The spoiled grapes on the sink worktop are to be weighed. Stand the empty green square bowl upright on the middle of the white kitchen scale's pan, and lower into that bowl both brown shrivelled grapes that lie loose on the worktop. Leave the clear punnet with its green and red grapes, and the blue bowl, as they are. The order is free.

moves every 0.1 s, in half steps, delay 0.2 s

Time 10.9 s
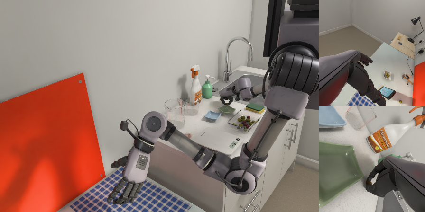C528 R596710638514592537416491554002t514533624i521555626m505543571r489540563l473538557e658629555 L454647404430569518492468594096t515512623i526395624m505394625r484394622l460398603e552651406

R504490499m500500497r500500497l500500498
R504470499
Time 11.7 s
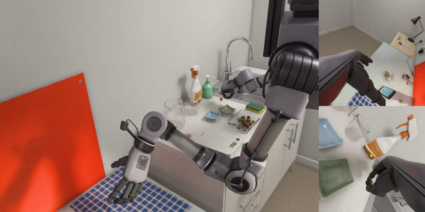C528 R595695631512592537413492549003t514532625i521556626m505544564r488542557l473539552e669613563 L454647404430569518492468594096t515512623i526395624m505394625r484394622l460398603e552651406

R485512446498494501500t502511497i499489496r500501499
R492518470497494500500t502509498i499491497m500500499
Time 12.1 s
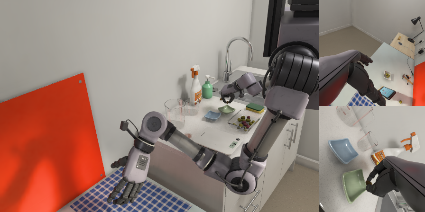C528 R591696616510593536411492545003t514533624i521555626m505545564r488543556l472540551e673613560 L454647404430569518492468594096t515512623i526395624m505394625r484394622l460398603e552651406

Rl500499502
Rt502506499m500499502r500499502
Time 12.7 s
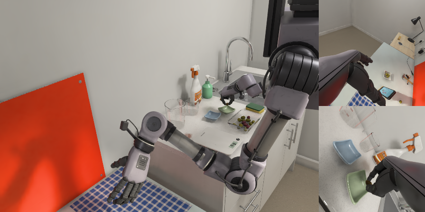C528 R591698615509593535410492543003t515532624i521556626m505544566r488542558l473539553e673615558 L454647404430569518492468594096t515512623i526395624m505394625r484394622l460398603e552651406

R498526504
R497534503501498502500
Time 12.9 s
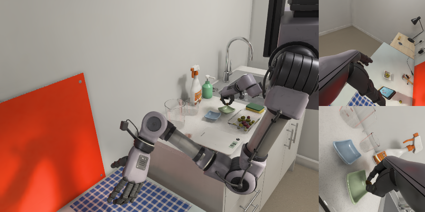C528 R591698615509593535410492543003t515532624i521556626m505544567r488542558l473539553e673615558 L454647404430569518492468594096t515512623i526395624m505394625r484394622l460398603e552651406

R498536501
R500532500500500500500
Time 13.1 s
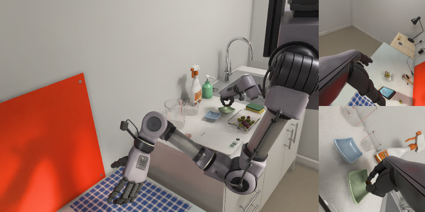C528 R591701616509593535410492543003t515532624i521556626m505544567r488542558l473539553e672619555 L454647404430569518492468594096t515512623i526395624m505394625r484394622l460398603e552651406

R497528500
R498518501
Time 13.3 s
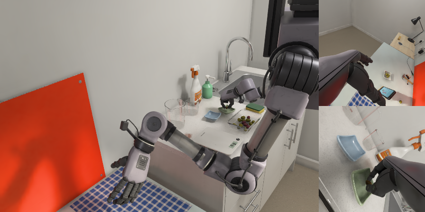C528 R591704616508593536410492543003t515532624i521556626m505544567r488542558l473539553e670623552 L454647404430569518492468594096t515512623i526395624m505394625r484394622l460398603e552651406

hold
hold
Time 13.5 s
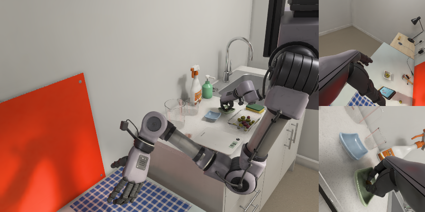C528 R590708616509593535410492543003t515532624i521556626m505544567r488542558l473539553e668627550 L454647404430569518492468594096t515512623i526395624m505394625r484394622l460398603e552651406

hold
Rt501505499r500500501
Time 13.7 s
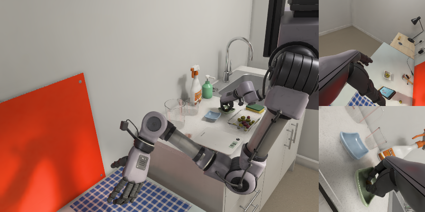C528 R590708616509593536410492543003t515532624i521556626m505544567r488542558l473539553e668627549 L454647404430569518492468594096t515512623i526395624m505394625r484394622l460398603e552651406

Rt501502499i500498499
Rt501500500i500501500r500500499
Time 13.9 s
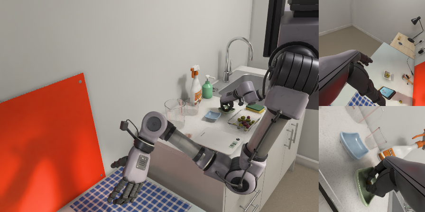C528 R590708616509593536410492543003t515532624i521556626m505544567r488542559l473539553e668627549 L454647404430569518492468594096t515512623i526395624m505394625r484394622l460398603e552651406

Rt500499500r500500499
hold
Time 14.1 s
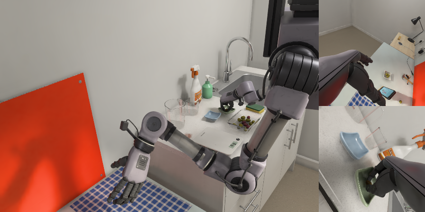C528 R590708616509593536410492543004t515532624i521556626m505544567r488542559l473539553e668627549 L454647404430569518492468594096t515512623i526395624m505394625r484394622l460398603e552651406

Rt500499500i500501500
Rt500498500i500502500
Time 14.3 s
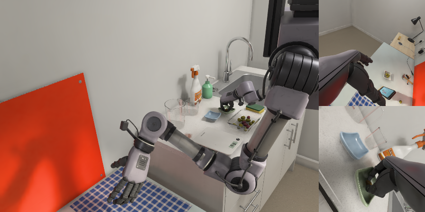C528 R590708616509593536410492543005t515531625i521557626m505544567r488542558l473539553e668627549 L454647404430569518492468594096t515512623i526395624m505394625r484394622l460398603e552651406

Rt500495500i501506500m500500501r500500501l500500501
Rt500496500i501506500m500499504r500499504l500499503
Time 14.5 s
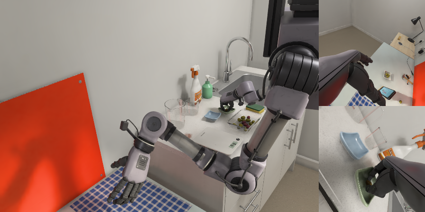C528 R590708616509593536410492543006t515530625i521558626m505544567r488542558l473539553e668627549 L454647404430569518492468594096t515512623i526395624m505394625r484394622l460398603e552651406

Rt500499500m500499505r500499505l500499504
Rt500502500m500500505r500499505l500499504
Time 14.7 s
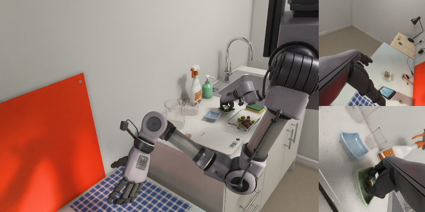C528 R590708616509593536410492543011t515527625i522561626m505544568r488542559l473539554e668627549 L454647404430569518492468594096t515512623i526395624m505394625r484394622l460398603e552651406

R500484500r500499504
R501460502i500502500m500500502l500500502
